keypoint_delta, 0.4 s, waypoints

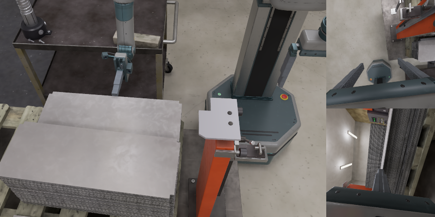R -191 949 798, -10 0 -99, 0 100 0, 0. L 398 648 581, 0 100 0, -100 0 6, 128. Camera 1195, 0 80 60, 100 0 0

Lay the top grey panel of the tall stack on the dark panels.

R499500485500499500500499500 L500500500500500500500500500
